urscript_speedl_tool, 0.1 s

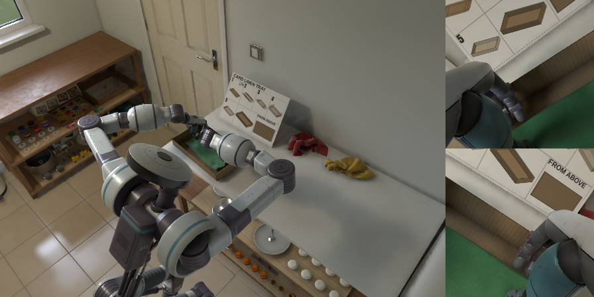R -64 1460 1403, 0 100 0, 74 0 67, 33, tips 21 32 153, 30 85 154, 5 86 154. L -220 1460 1582, 0 100 0, -74 0 -67, 29, tips 22 -34 153, 30 -83 154, 5 -85 154. Base. Camera 2293, -4 71 71, 100 6 0

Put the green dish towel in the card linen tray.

speedl(in_tool([-0.003, -0.009, -0.002, 0.00, 0.00, 0.00]), a=5) # right
rq_move(194) # right
set_thumb([0.001, 0.029, 0.001]) # right
set_index([-0.001, -0.019, -0.001]) # right
set_middle([0.000, -0.024, -0.001]) # right
speedl(in_tool([-0.002, 0.011, -0.005, 0.00, 0.00, 0.00]), a=5) # left
rq_move(194) # left
set_thumb([0.003, -0.032, -0.010]) # left
set_index([0.000, 0.016, -0.008]) # left
set_middle([0.000, 0.000, 0.000]) # left
set_base([0.000, 0.000, 0.00])
